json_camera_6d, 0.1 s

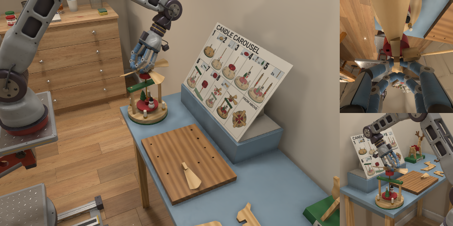R -129 -181 1015, -51 84 20, 60 51 -62, 7, tips 18 -10 146, 18 13 146, -18 6 146, -18 -4 146. Base. Camera 727, 0 -79 -62
{"arm": {"position": [-0.129, -0.181, 1.015], "rotation": [0.618, 0.198, 0.761, 0.598, 0.511, -0.618], "gripper": 0.007, "thumb": [0.018, -0.010, 0.146], "index": [0.018, 0.013, 0.146], "middle": [-0.018, 0.006, 0.146], "ring": [-0.018, -0.004, 0.146]}, "base": [0.000, 0.000, 0.000]}

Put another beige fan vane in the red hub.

{"arm": {"position": [-0.129, -0.182, 1.015], "rotation": [0.618, 0.198, 0.761, 0.598, 0.511, -0.618], "gripper": 0.007, "thumb": [0.018, -0.011, 0.146], "index": [0.018, 0.014, 0.146], "middle": [-0.018, 0.007, 0.146], "ring": [-0.018, -0.005, 0.146]}, "base": [0.000, 0.000, 0.000]}
